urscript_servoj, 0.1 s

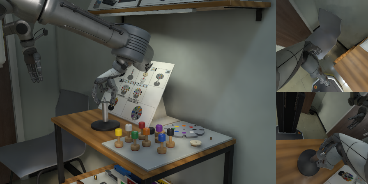R joints 64 24 -74 63 -70 74 86, 543 41 914, 1 1 -100, -70 71 0, 39, tips 14 23 134, 26 78 135, 7 77 135, -12 46 60. L joints -4 67 4 130 -120 99 -65, 391 373 1002, 9 -49 -87, -20 -86 47, 104, tips 9 10 133, 25 -112 135, 6 -113 135, -11 -113 131. Torso joints 828. Base. Camera -111 -1051 1238, 59 78 -22, 79 -61 -1
servoj([1.1115, 0.4129, -1.2903, 1.0947, -1.2192, 1.2835, 1.4953]) # right
rq_move(160) # right
set_thumb([0.014, 0.023, 0.134]) # right
set_index([0.026, 0.078, 0.135]) # right
set_middle([0.007, 0.077, 0.135]) # right
set_ring([-0.012, 0.046, 0.060]) # right
servoj([-0.0700, 1.1746, 0.0784, 2.2660, -2.0930, 1.7314, -1.1264]) # left
rq_move(0) # left
set_thumb([0.009, 0.010, 0.133]) # left
set_index([0.025, -0.112, 0.135]) # left
set_middle([0.006, -0.113, 0.135]) # left
set_ring([-0.011, -0.113, 0.131]) # left
set_torso([0.828])
set_base([0.000, 0.000, 0.0000])

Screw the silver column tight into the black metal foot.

servoj([1.2008, 0.2833, -1.3628, 0.8950, -1.2121, 1.5468, 1.0818]) # right
rq_move(133) # right
set_thumb([0.013, 0.018, 0.134]) # right
set_index([0.026, 0.084, 0.135]) # right
set_middle([0.007, 0.084, 0.135]) # right
set_ring([-0.012, 0.045, 0.066]) # right
servoj([-0.0716, 1.1748, 0.0800, 2.2672, -2.0919, 1.7307, -1.1263]) # left
set_base([0.000, 0.000, 0.0001])
